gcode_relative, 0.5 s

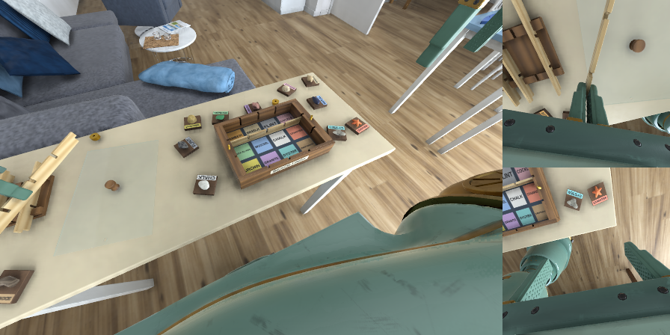R 335 -460 1085, 0 0 -100, 0 -100 0, 110. L 485 350 912, 1 2 -100, -54 -84 -2, 4. Base. Camera 185 -27 1227, 46 -20 -86, -40 -92 0

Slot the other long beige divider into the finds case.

T2 G91 G1 X-27.5 Y-141.6 Z-0.2 A0.0 B0.0 C-17.7 S0.4
